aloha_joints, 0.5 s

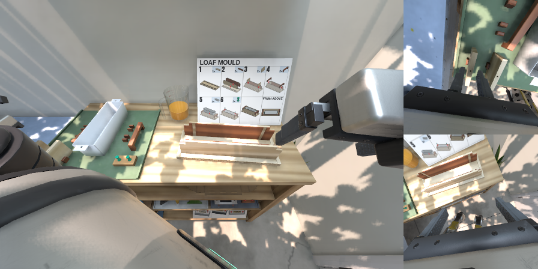R joints -38 147 77 133 -70 68 -104, 313 -58 318, 38 14 -91, 35 -94 0, 110. L joints 84 125 -100 71 -83 78 -24, 43 719 106, -1 0 -100, 50 -87 0, 28. Torso joints 459. Base. Head 30 48. Camera 108 39 480, 58 34 -74, 50 -87 0
[1.473, 2.178, -1.741, 1.247, -1.441, 1.354, -0.427, 0.25, -0.655, 2.563, 1.339, 2.317, -1.213, 1.195, -1.820, 1.00, 0.459, 0.000, 0.000, 0.000, 0.525, 0.838]

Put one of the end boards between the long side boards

[1.523, 2.161, -1.881, 1.231, -1.426, 1.247, -0.426, 0.26, -0.656, 2.563, 1.338, 2.318, -1.215, 1.195, -1.819, 1.00, 0.459, 0.000, 0.000, 0.000, 0.525, 0.838]
